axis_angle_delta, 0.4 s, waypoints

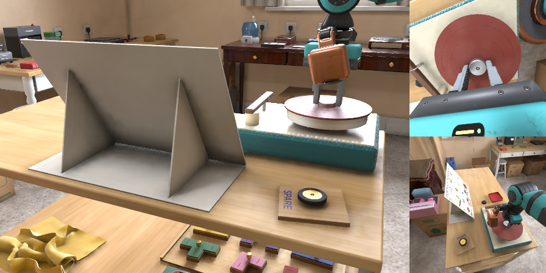R 601 10 117, 0 0 -100, -98 18 0, 38. Camera 604 861 341, 30 -88 -36, -95 -32 -2

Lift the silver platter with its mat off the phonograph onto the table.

position: 1.5 0.0 4.8; rotation: 0.12 -0.99 -0.03 0.2; gripper: 2.8
